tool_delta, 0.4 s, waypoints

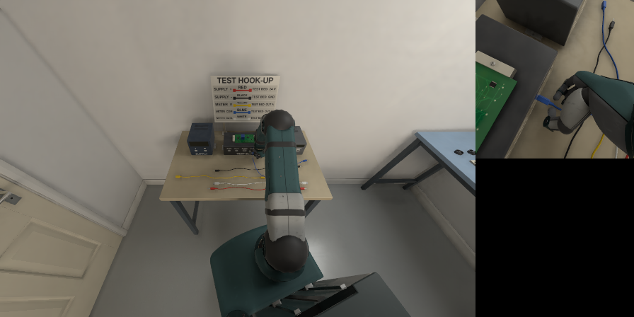R 98 800 710, -58 75 32, 78 63 -6, 10, tips 17 28 107, 18 63 108, 6 43 68. Base. Head -20 50. Camera 840, 0 76 65, 100 0 0

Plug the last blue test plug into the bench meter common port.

R499500483500501502502t501500499i499503500m500500506
